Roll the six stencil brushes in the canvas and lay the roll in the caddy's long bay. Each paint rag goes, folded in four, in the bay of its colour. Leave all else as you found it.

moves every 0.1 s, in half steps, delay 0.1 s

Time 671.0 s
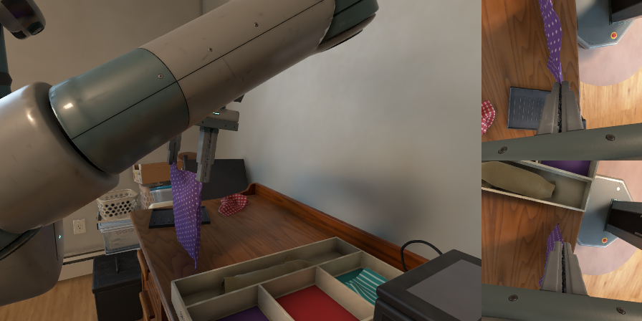C510 R477543411488599492417485447002e525467342 L446543461488599493416486447002e384485513

R533534516498502504500 L528534520498500504500
R547532526497502505500e515536515 L545532527497500505500
R552534531497500505500 L552536531
R550540530498500504500 L551540528498500504500e539518499
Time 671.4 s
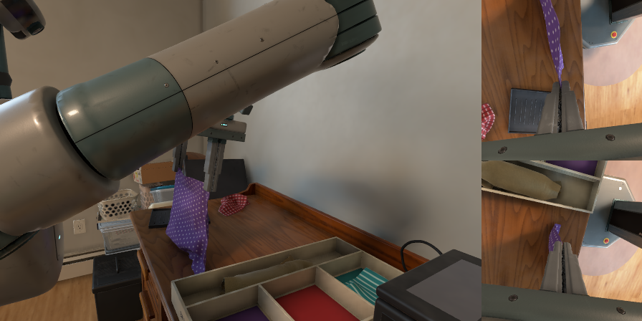C510 R483548414486599491416483448002e527471343 L451548465485599491417483448002e388488514

R545542527499500502500 L545544527498500504500
R543544526499500502500 L543546526
R543544526 L545546527
R546544525 L546544528
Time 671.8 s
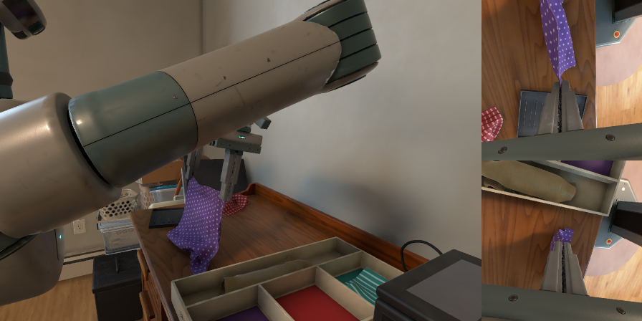C510 R492557421483598489417480448002e529480348 L461558471483598489417479448002e396493514

R546542525501500498500 L546544528
R546542528502500496500 L547544526504500497500
R548540529505500496500 L547542526e532518495
R548540529505500496500 L549542527503500495500e533516493
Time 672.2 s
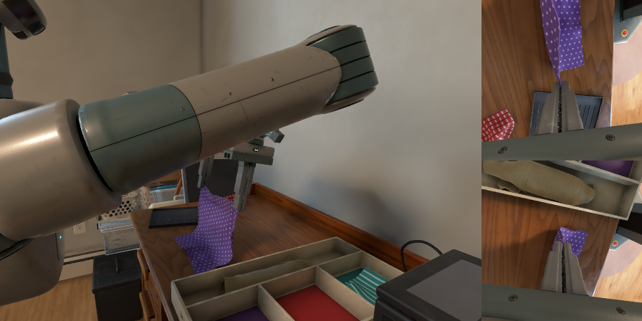C510 R501565426484598489417480448002e531487351 L469566476483598490417480448002e402497513

R553538529506500494500 L553538529504500493500
R554534530505502491500e497520521 L553536532506500489500
R555532533506502489500 L555532533508500490500
R557528533507500488500 L555526533508500489500
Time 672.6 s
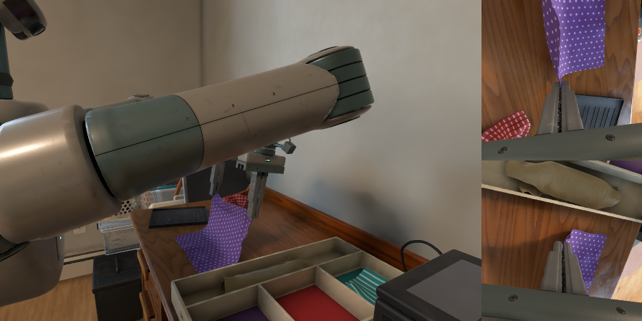C510 R511572432487599491416485448002e530491355 L479573482487599492416485447002e407500512

R559524534508500489500 L558522532508500489500
R558520536508500489500 L560516533508500486500
R552514533508500489500 L558510532508500486500
R547508530508500486500 L550506530508500489500
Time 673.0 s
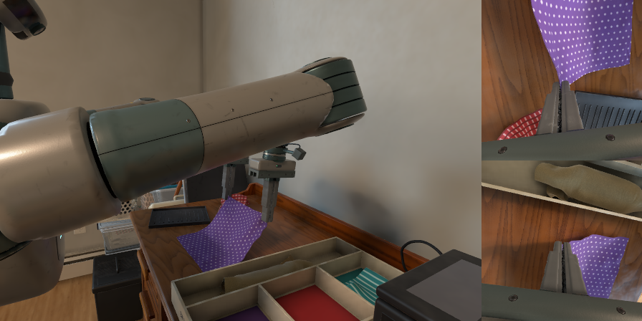C510 R522577439494600496416492447002e530494358 L490578489494600496416493447002e412503511

R539502524507500488500 L538502526508500490500e518498492
R528500515 L527500517e515496493
R516500509505500496500 L515498510503500495500e506498497
Le505504498
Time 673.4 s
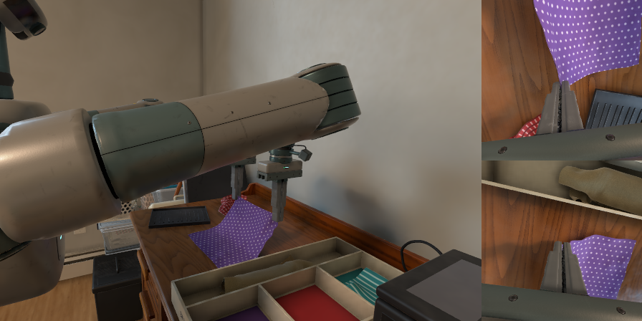C510 R528578443500600499415499447002e529495360 L497579493499600500415499447002e414503510

R501498498
hold
hold
hold
